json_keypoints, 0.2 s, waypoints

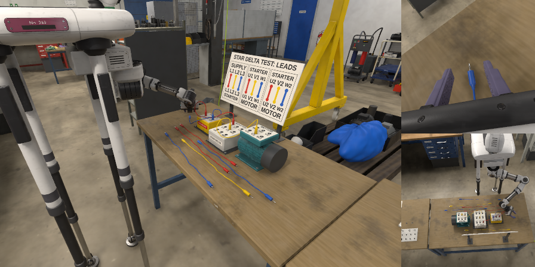R 673 222 60, 37 65 -67, 87 -50 0, 50. Base. Camera -18 -957 610, 49 74 -47, 83 -55 -1
{"arm": {"points": [628.5, 144.5, 139.9, 642.8, 239.6, 60.0, 703.3, 204.9, 60.0]}, "base": [0.0, 0.0, 0.000]}

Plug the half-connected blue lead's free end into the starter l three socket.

{"arm": {"points": [628.1, 144.8, 137.2, 642.3, 239.8, 57.2, 702.9, 205.1, 57.2]}, "base": [0.0, 0.1, 0.000]}
